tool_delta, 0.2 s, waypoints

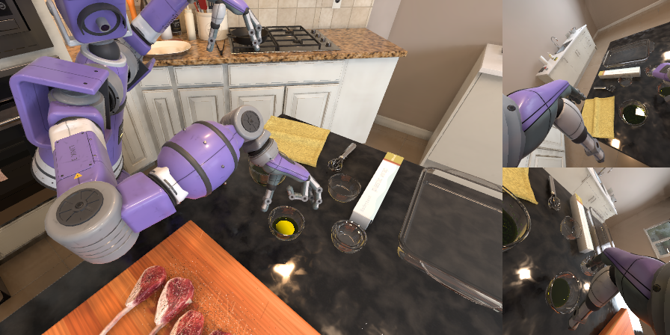R 92 455 370, 5 93 -37, 99 0 12, 96, tips 15 -12 123, 23 106 124, 6 106 125, -10 40 66. L -43 195 666, 0 100 0, -99 0 -12, 96, tips 15 12 123, 21 -106 124, 4 -106 125, -13 -107 122. Camera 553, 0 67 74, 100 -1 0

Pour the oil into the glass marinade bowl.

R510500529500500500500t500500500i499500500m500500500r500500500 L500500500
